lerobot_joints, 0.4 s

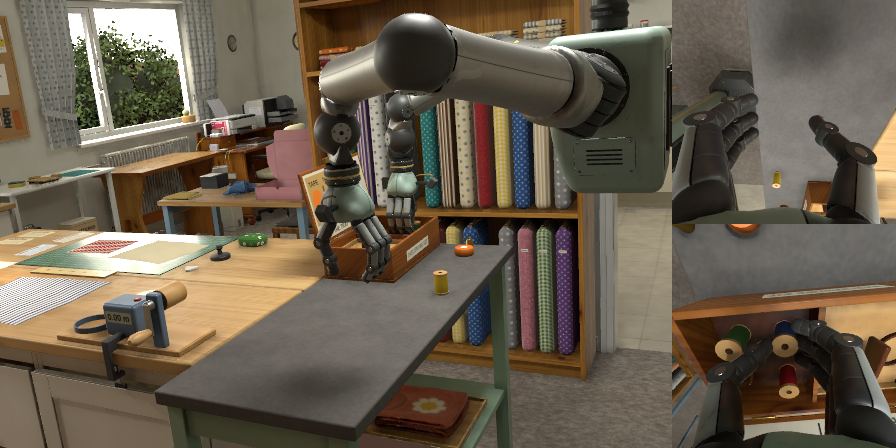R joints 105 37 -125 86 -64 15 49, 589 -271 81, -1 4 -100, 0 100 4, 26, tips 0 -21 145, 23 17 146, 0 22 147, -23 19 146. L joints 127 66 -125 121 -83 12 -41, 427 360 178, -2 0 -100, 100 -5 -2, 59, tips 0 39 145, 23 -37 147, 0 -38 147, -23 -38 147. Torso joints 801. Base. Camera -98 1359 526, 47 -85 -23, -88 -46 -10
{"right_j1.pos": 105.2, "right_j2.pos": 36.7, "right_j3.pos": -124.5, "right_j4.pos": 85.9, "right_j5.pos": -64.0, "right_j6.pos": 15.4, "right_j7.pos": 49.1, "right_grip.pos": 20, "right_thumb_x.pos": 0.0, "right_thumb_y.pos": -21.4, "right_thumb_z.pos": 145.2, "right_index_x.pos": 23.0, "right_index_y.pos": 17.4, "right_index_z.pos": 146.3, "right_middle_x.pos": 0.0, "right_middle_y.pos": 21.9, "right_middle_z.pos": 147.5, "right_ring_x.pos": -23.0, "right_ring_y.pos": 18.6, "right_ring_z.pos": 146.2, "left_j1.pos": 126.9, "left_j2.pos": 65.9, "left_j3.pos": -125.1, "left_j4.pos": 121.3, "left_j5.pos": -82.6, "left_j6.pos": 12.3, "left_j7.pos": -41.0, "left_grip.pos": 47, "left_thumb_x.pos": 0.0, "left_thumb_y.pos": 39.0, "left_thumb_z.pos": 145.3, "left_index_x.pos": 23.0, "left_index_y.pos": -37.5, "left_index_z.pos": 146.6, "left_middle_x.pos": 0.0, "left_middle_y.pos": -38.0, "left_middle_z.pos": 146.6, "left_ring_x.pos": -23.0, "left_ring_y.pos": -38.0, "left_ring_z.pos": 146.8, "t1.pos": 801.3, "forward.pos": 0.0, "left.pos": 0.0, "turn_left.pos": 0.0}

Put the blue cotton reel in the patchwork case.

{"right_j1.pos": 105.2, "right_j2.pos": 36.7, "right_j3.pos": -124.5, "right_j4.pos": 85.9, "right_j5.pos": -64.0, "right_j6.pos": 15.4, "right_j7.pos": 49.1, "right_grip.pos": 21, "right_thumb_x.pos": 0.0, "right_thumb_y.pos": -21.4, "right_thumb_z.pos": 145.5, "right_index_x.pos": 23.0, "right_index_y.pos": 17.9, "right_index_z.pos": 146.3, "right_middle_x.pos": 0.0, "right_middle_y.pos": 22.8, "right_middle_z.pos": 147.5, "right_ring_x.pos": -23.0, "right_ring_y.pos": 18.9, "right_ring_z.pos": 146.2, "left_j1.pos": 126.9, "left_j2.pos": 65.9, "left_j3.pos": -125.1, "left_j4.pos": 121.3, "left_j5.pos": -82.6, "left_j6.pos": 12.3, "left_j7.pos": -41.0, "left_grip.pos": 48, "left_thumb_x.pos": 0.0, "left_thumb_y.pos": 39.4, "left_thumb_z.pos": 145.3, "left_index_x.pos": 23.0, "left_index_y.pos": -37.5, "left_index_z.pos": 146.6, "left_middle_x.pos": 0.0, "left_middle_y.pos": -38.3, "left_middle_z.pos": 146.6, "left_ring_x.pos": -23.0, "left_ring_y.pos": -38.3, "left_ring_z.pos": 146.8, "t1.pos": 801.3, "forward.pos": -0.1, "left.pos": 0.0, "turn_left.pos": 0.0}
